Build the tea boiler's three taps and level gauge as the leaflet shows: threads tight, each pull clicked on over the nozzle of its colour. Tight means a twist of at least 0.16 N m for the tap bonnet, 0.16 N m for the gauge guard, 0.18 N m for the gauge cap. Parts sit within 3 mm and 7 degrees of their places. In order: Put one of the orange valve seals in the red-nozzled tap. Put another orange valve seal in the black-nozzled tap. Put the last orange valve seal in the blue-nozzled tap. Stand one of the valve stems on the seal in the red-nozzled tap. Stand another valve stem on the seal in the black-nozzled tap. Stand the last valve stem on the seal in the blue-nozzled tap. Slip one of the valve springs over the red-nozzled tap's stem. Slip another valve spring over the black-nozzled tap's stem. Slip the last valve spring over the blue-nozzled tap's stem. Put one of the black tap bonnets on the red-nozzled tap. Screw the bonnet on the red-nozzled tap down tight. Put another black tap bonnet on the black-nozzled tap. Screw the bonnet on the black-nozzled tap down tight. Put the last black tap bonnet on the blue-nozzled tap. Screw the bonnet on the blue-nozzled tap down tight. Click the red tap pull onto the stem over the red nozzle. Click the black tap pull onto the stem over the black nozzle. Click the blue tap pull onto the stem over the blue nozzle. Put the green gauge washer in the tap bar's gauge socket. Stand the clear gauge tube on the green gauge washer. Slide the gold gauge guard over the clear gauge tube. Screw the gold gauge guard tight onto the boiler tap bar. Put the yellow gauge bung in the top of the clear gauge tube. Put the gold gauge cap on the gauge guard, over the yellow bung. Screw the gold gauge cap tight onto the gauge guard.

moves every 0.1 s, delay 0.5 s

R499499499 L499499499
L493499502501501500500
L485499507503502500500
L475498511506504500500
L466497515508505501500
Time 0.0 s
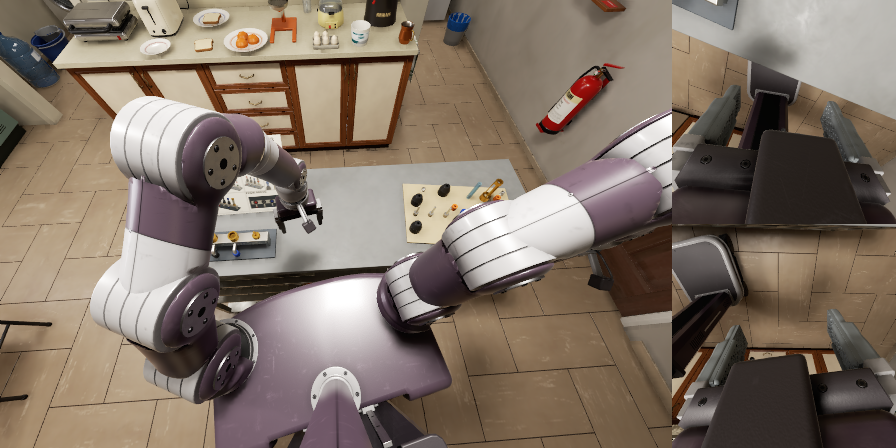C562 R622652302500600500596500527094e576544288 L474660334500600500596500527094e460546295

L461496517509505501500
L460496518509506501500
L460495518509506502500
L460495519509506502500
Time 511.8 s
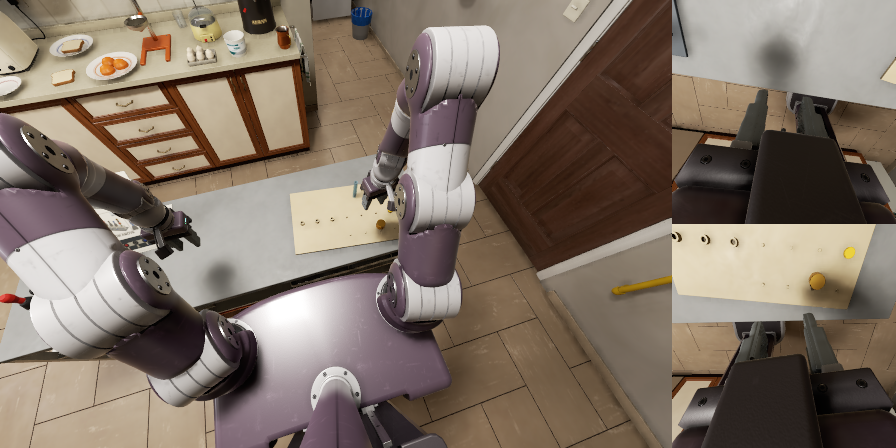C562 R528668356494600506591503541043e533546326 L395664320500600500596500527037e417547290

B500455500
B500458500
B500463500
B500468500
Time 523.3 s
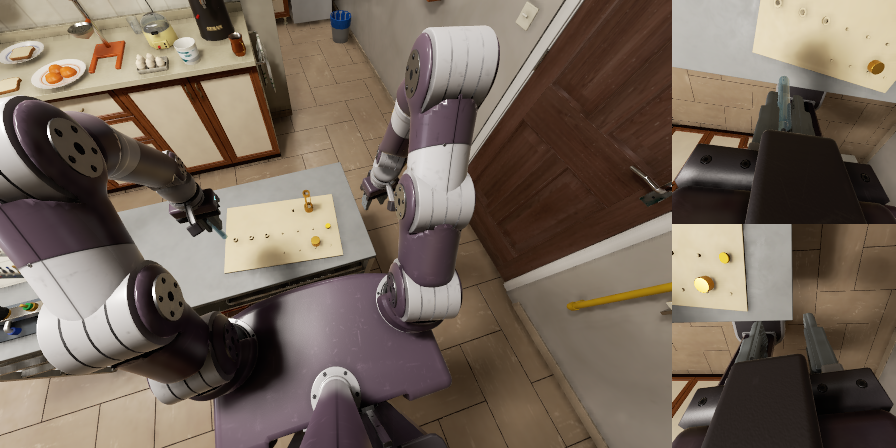C562 R528668357494600506591503541043e533546326 L417652328500600500596500527016e432540286

R496499508503501501500
R494500514505502502500
R493500520507504502500
R492499525508505502500
R492497531509505501500
R492496535511506501500
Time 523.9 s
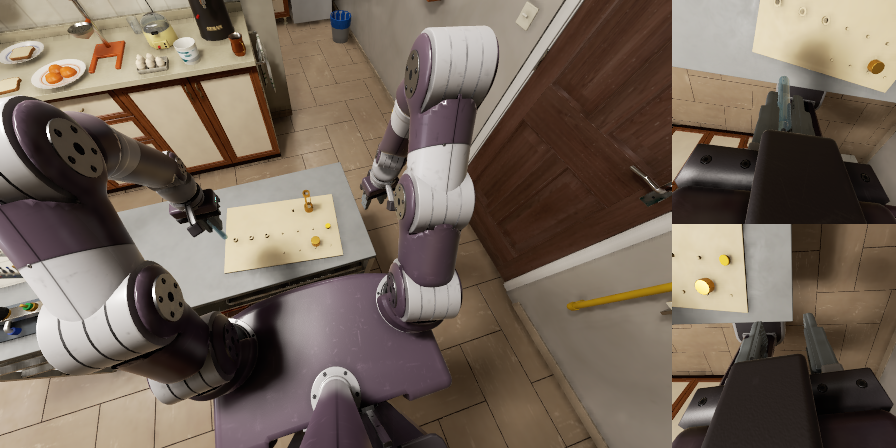C562 R528668358493600507591503540043e533546326 L417652328500600500596500527016e432540286

R494496537512508500500
R497496537512510498500
R499495536511511497500
R501495534510511496500
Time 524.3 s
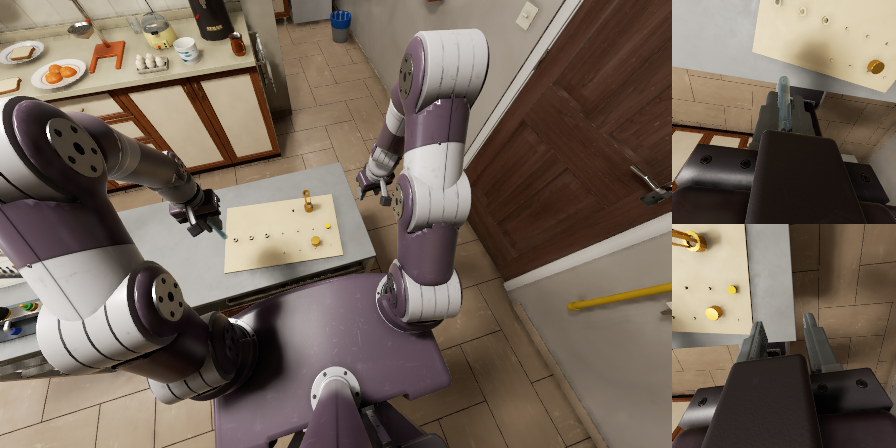C562 R525668367492598518594502535043e532547328 L417652328500600500596500527016e432540286

R503497529507512495500
R503499523504513494500
R501501516501513494500
R496503510498511494500
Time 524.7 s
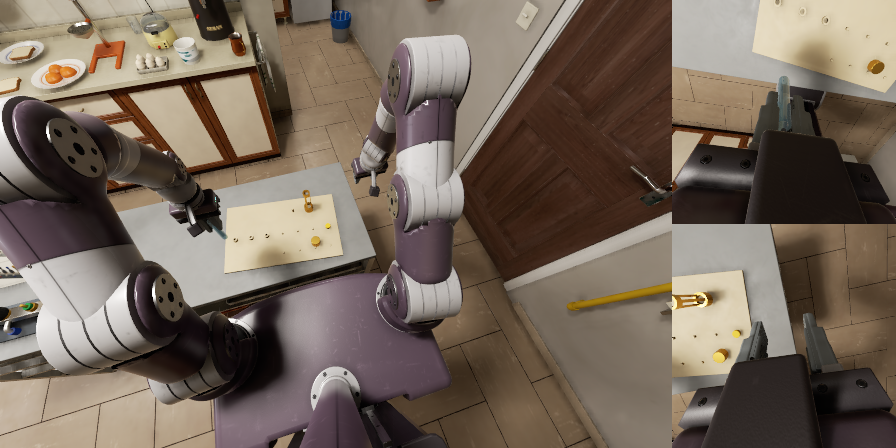C562 R523667384497594535597495523043e529551331 L417652328500600500596500527016e432540286

R489506504495508495500
R479509499493505497500
R469510495491502498500
R459511491488498500500
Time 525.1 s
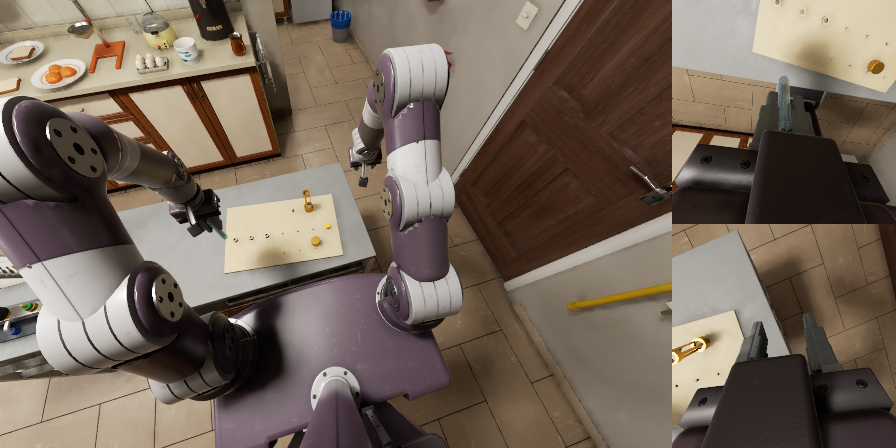C562 R524667395511590542599486504043e525555335 L417652328500600500596500527016e432540286

R451511488487494503500
R446511485487491505500
R445509482487490507500
R447507481488489508500
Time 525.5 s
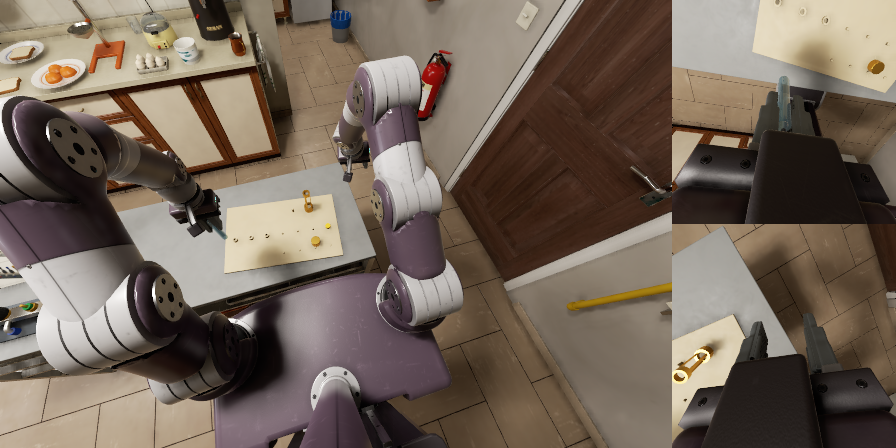C562 R517670397521592532598480495043e518561338 L417652328500600500596500527016e432540286

R453505482490489508500
R461503484492491508500
R470501487494493507500
R481500491496496505500
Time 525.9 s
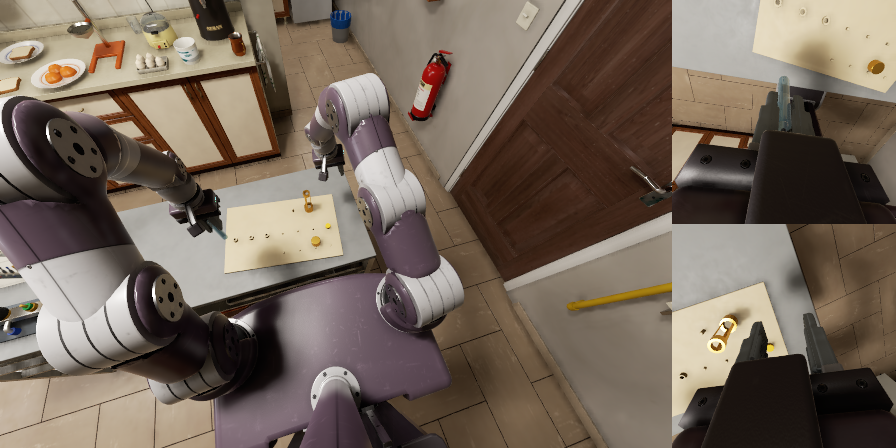C562 R495676392515598515598484508043e508568339 L417652328500600500596500527016e433540286

R492499496
R499499499500499501500
hold
hold
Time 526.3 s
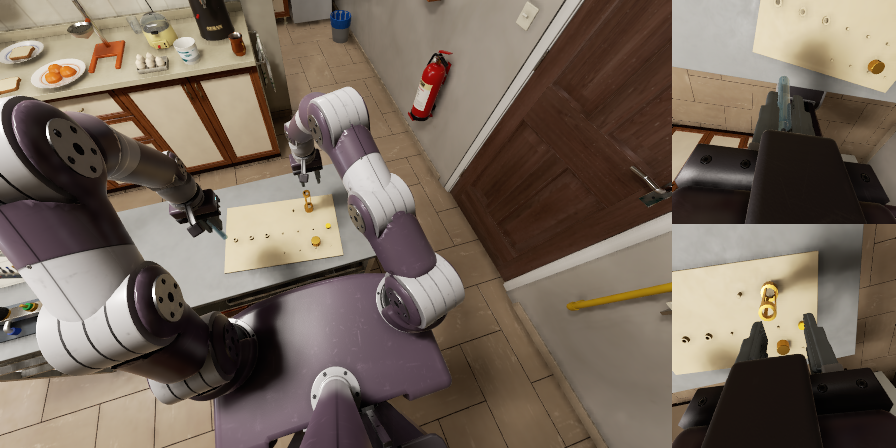C562 R476678385503600502597496524043e501574338 L417652328500600500596500526016e433540286

hold
R501499499
hold
hold
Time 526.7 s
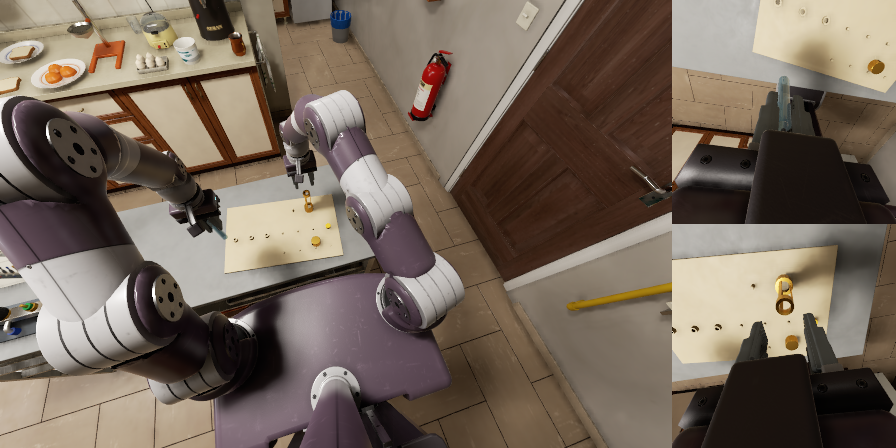C562 R472678383500600500596500527043e499575338 L417652328500600500596500526016e433540286

R502499499
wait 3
R500504499
R500510499
R501516499
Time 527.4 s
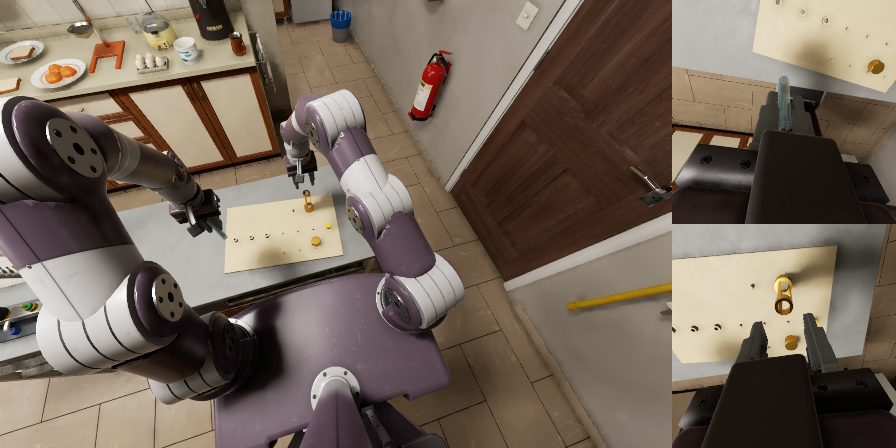C562 R472678383500600500596500527043e499575338 L417652328500600500596500527016e433540286

R501520499
R501521500
R501521500500500501503
R501521499
R500521498500501500496
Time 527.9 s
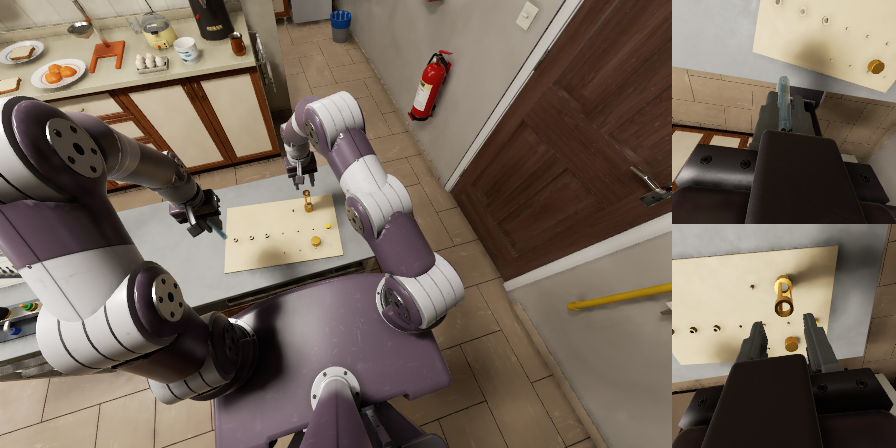C562 R472680383500600500596500527043e499576339 L417652328500600500596500527016e433540286

R500517499
R500510499
R501504499
hold
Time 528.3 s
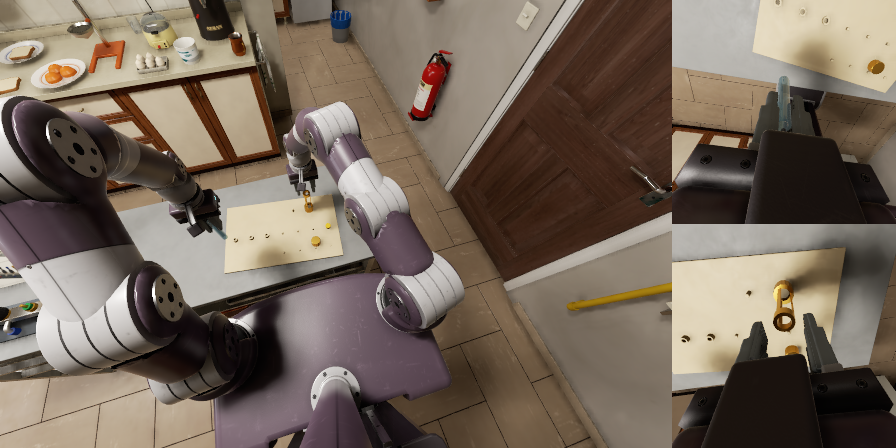C562 R472689383500600500596500527046e498583341 L417652328500600500596500527016e433540286

hold
R501499499501500500494
hold
R500499500
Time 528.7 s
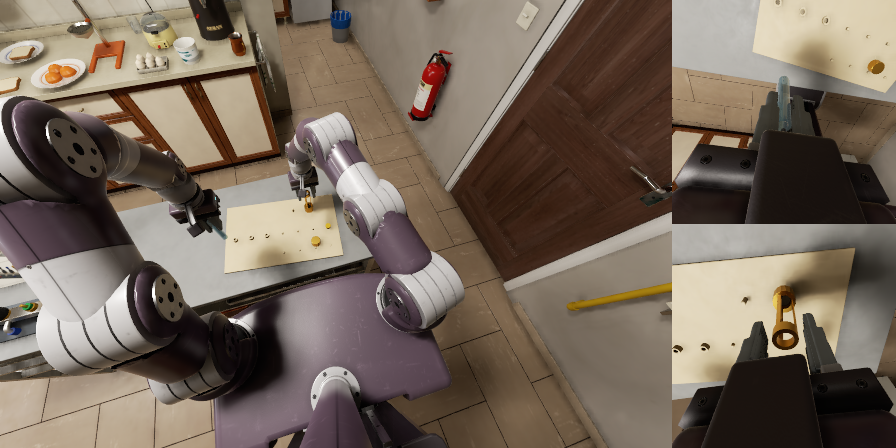C562 R472697383500600499597500526042e496589342 L417652328500600500596500527016e433540286

R500499500500500501494
hold
R501499499500500500494
hold
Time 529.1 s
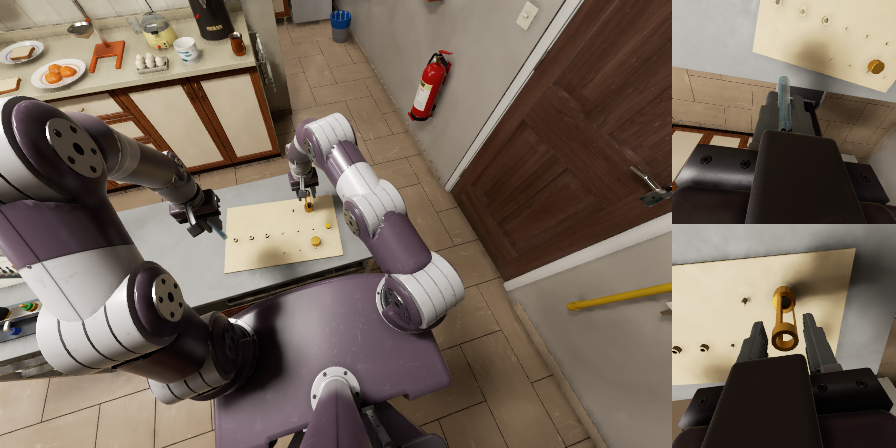C562 R472698383500600500597500526042e496589342 L417652328500600500596500527016e433540286

R501499499500500500494
hold
hold
hold
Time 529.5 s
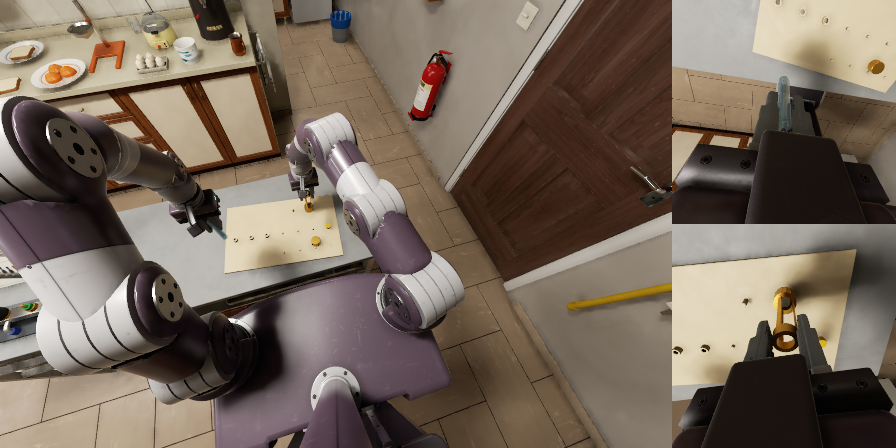C562 R472698383499600500597501526030e497589342 L417652328500600500596500527016e433540286

hold
R500490499
R500480499
R503470498500499500500
R507466497
R515468494 L501499499
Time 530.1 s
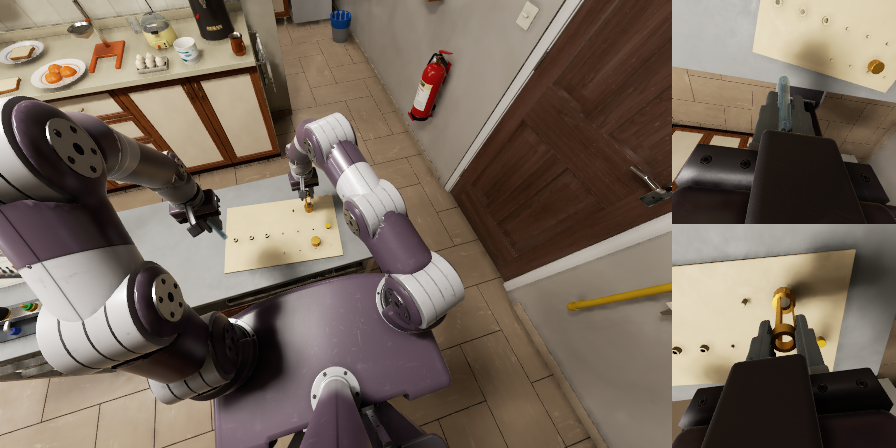C562 R472698383500600500597500526026e496589342 L417652328500600500596500527016e433540286

R524474490
R530477488
R533479487
R534480487
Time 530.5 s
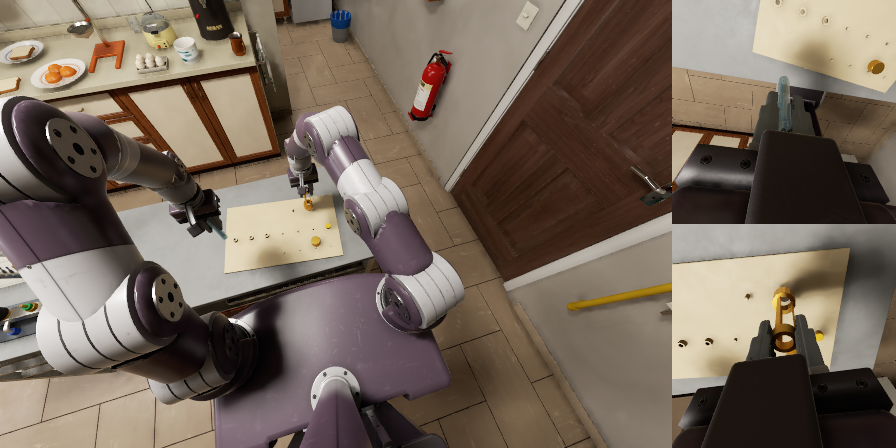C562 R472690383500600500596500527026e498583341 L417652327500600500596500527016e433540286

R534481487
R534481487
R533481487
R533480487
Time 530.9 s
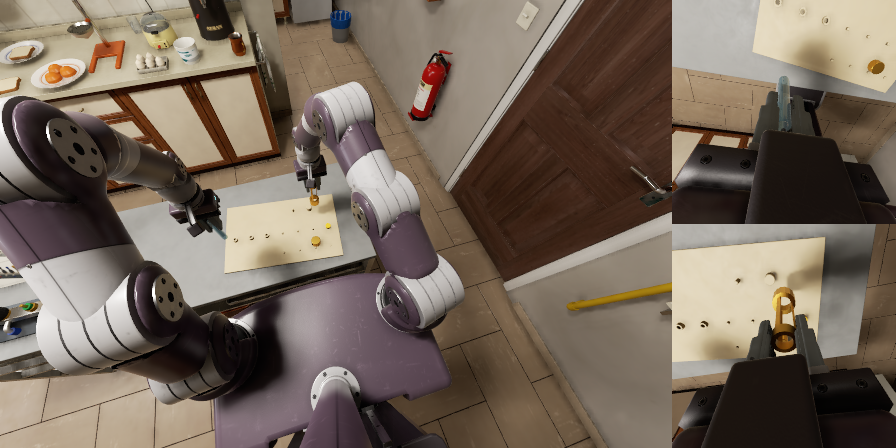C562 R481679380499600501596501527026e504570338 L417652328500600500596500526016e433540286

R534481487
R533481487
R533481487
R533481487
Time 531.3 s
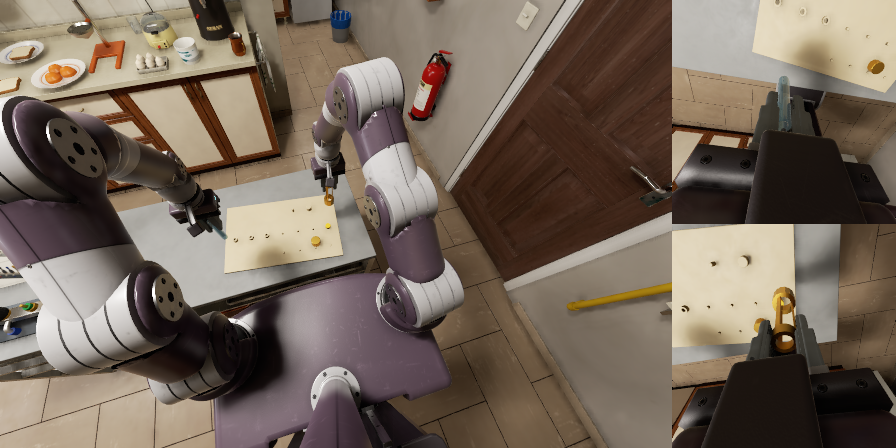C562 R495670374499600500596501527026e512559334 L417652328500600500596500527016e432540286

R531482487
R525485489
R518489492
R510494495
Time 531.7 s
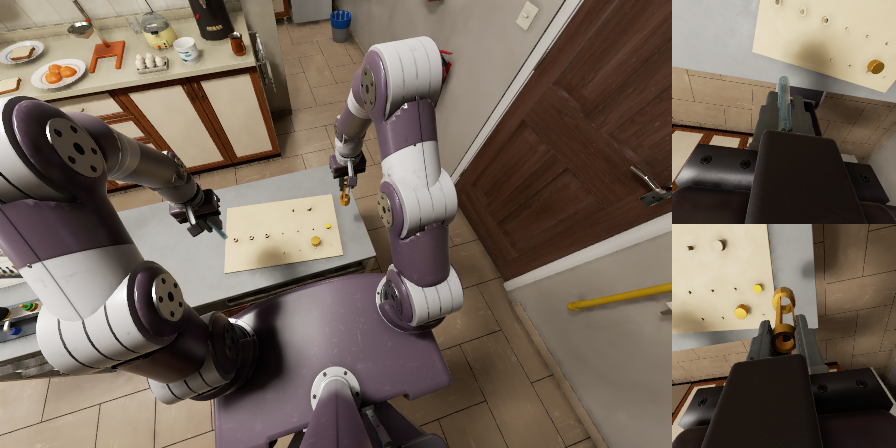C562 R509662369499600500596501527026e521549328 L417652328500600500596500526016e432540286

hold
R500499499
hold
hold
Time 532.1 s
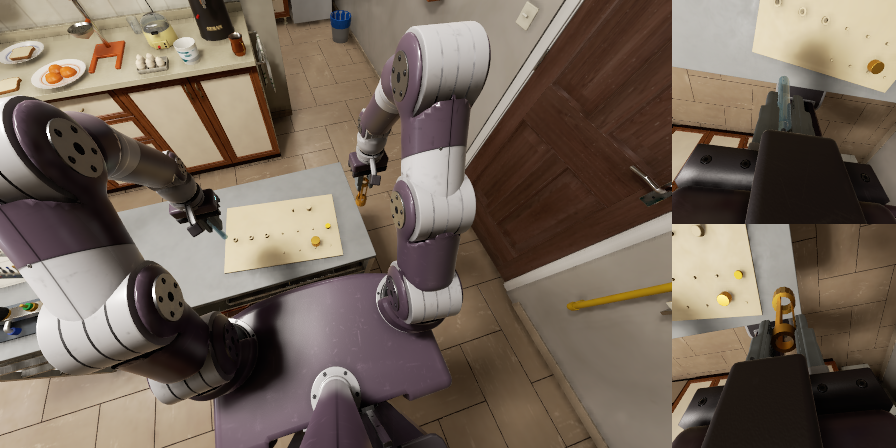C562 R522655365499600500596501527026e529543322 L417652328500600500596500527016e432540286

hold
hold
hold
R499499499
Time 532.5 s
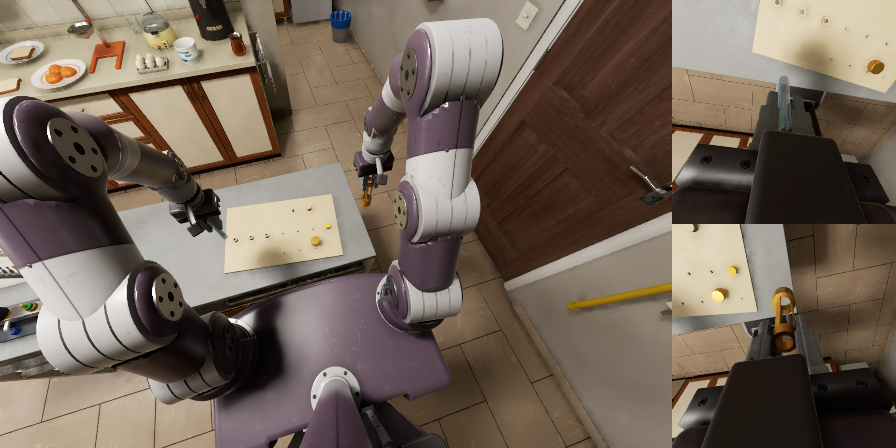C562 R524654364500600500596500527026e530542321 L417652328500600500596500527016e432540286

hold
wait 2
B500501500
B500505500
B500510500
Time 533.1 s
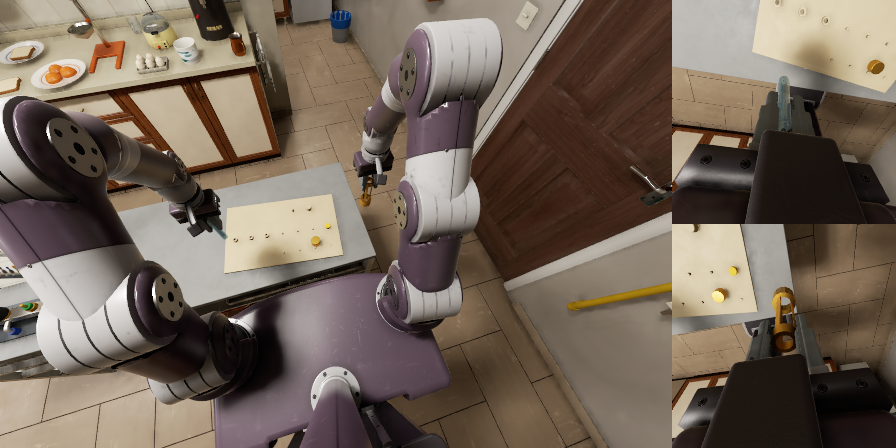C562 R524654364500600500596500527026e530542321 L417652328500600500596500527016e432540286

B500516500
B499522500
B499527500
B499532500
B499537500
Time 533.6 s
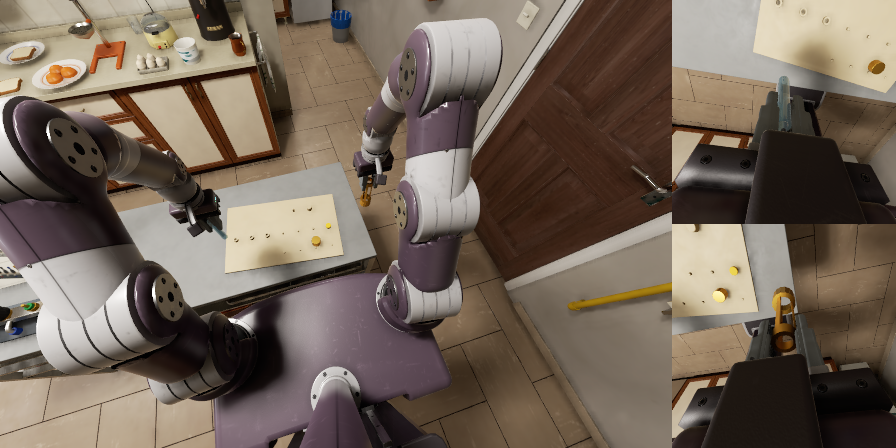C562 R523654363500600500596501527026e530542320 L417651328500600500596500527016e432540286

B499542499
B499546499
B499550500
R499498498 B499554500
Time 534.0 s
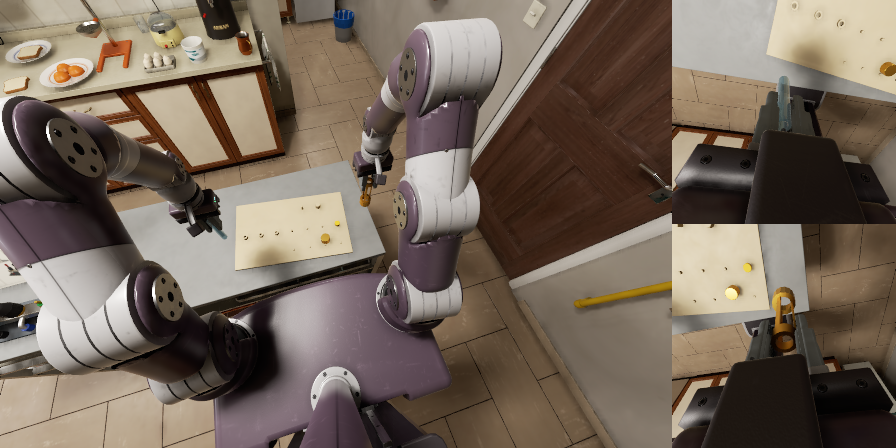C562 R523654363500600500596500527026e531542321 L417652328500600500596500527016e433540287

B498558500
B498562500
B499564500
B499566499
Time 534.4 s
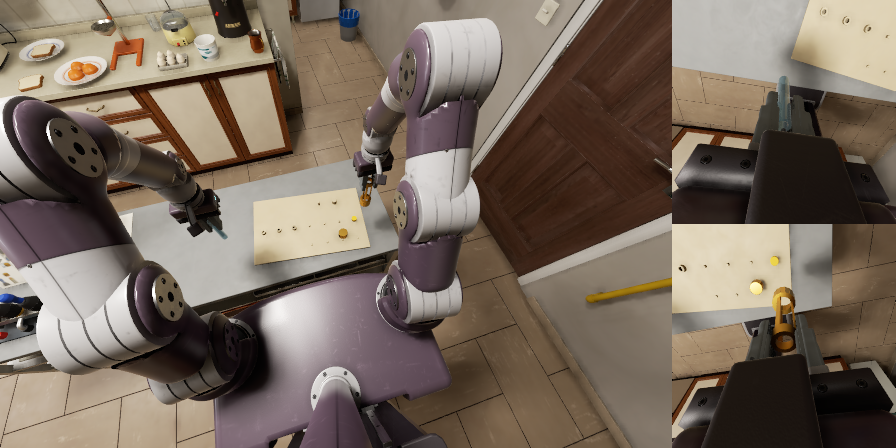C562 R524654363500600500596500527026e532542321 L417652328500600500596500527016e434540287

B498569499
B498571500
B498572500
B498572500
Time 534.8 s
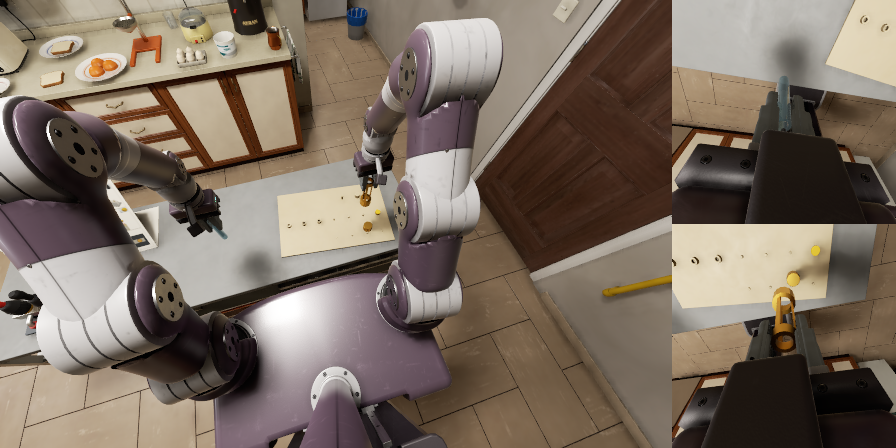C562 R524654363500600500596500527026e533542321 L417651328500600500596500527016e435540287

B498574500
R500499499 B498574499
B499573499
B499572500
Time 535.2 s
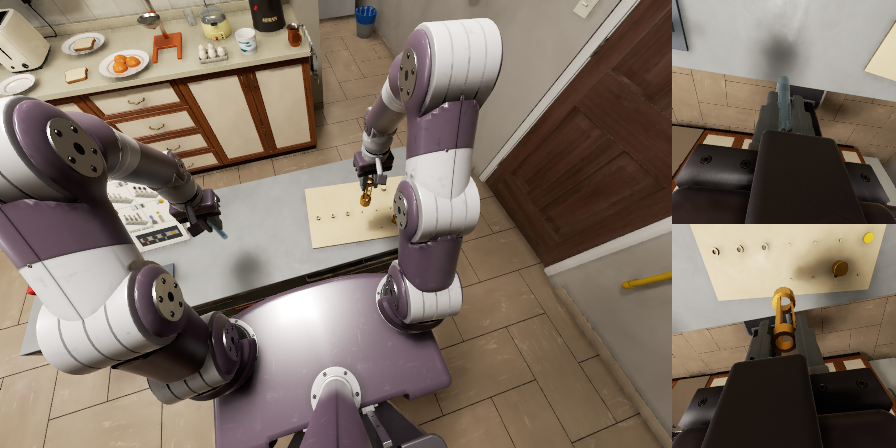C562 R524654363500600500596500527026e534542322 L417652328500600500596500527016e436540287

B498571500
B498569500
B498567500
B498565499
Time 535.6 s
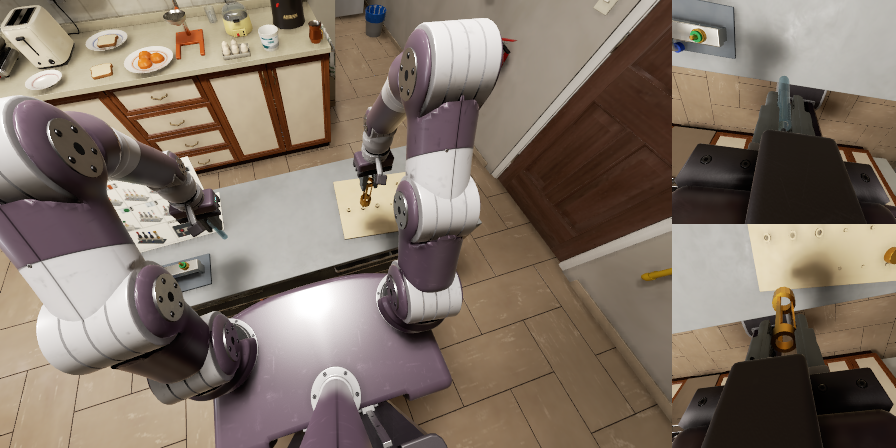C562 R524654364500600500596500527026e534542322 L417652328500600500596500527016e436540287

B499563499
B499560500
B499556500
B499552500
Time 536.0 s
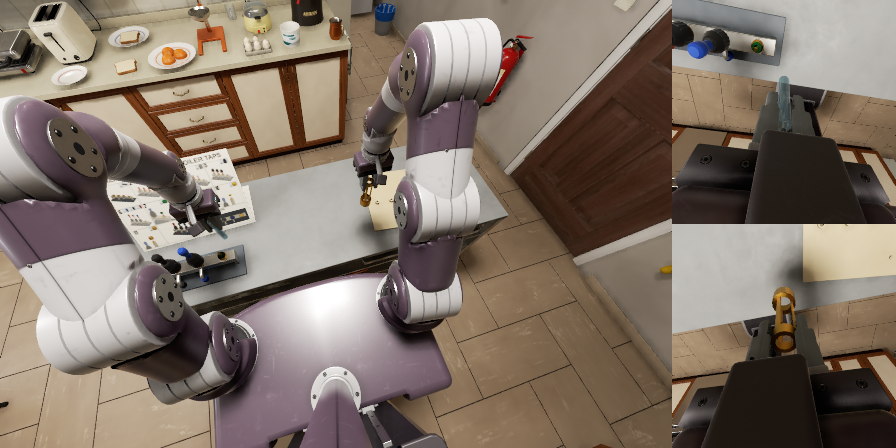C562 R524654363500600500596500527026e534542322 L417652328500600500596500526016e436540287

B499547500
B498543500
B499539500
B499534499
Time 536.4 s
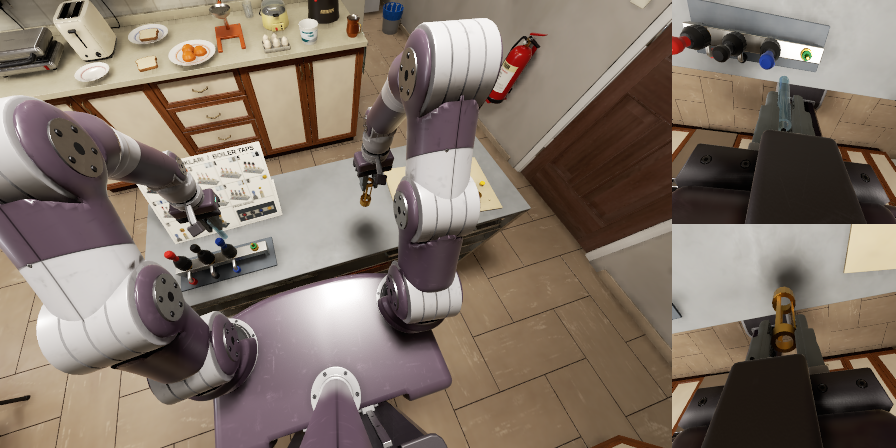C562 R524654364500600500596500527026e534542322 L417652328500600500596500527016e436540287

B499528499
B499523500
B500518500
B500513500
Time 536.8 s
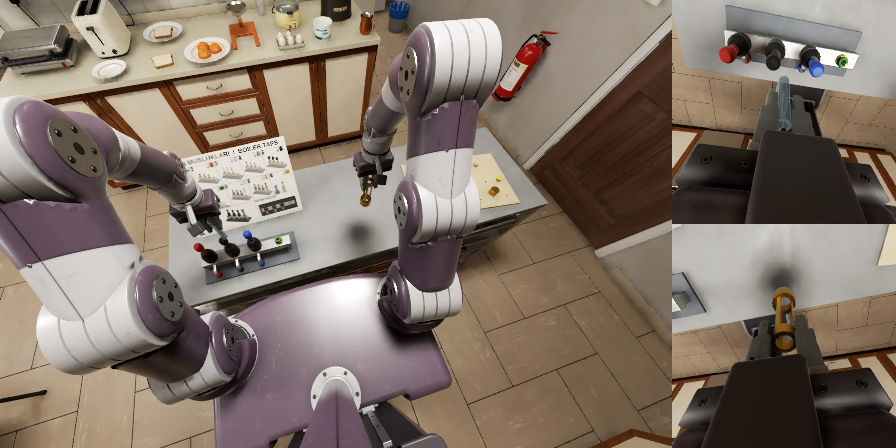C562 R524654363500600500596500527026e533542321 L417652328500600500596500526016e435540287

B500508500
hold
hold
hold
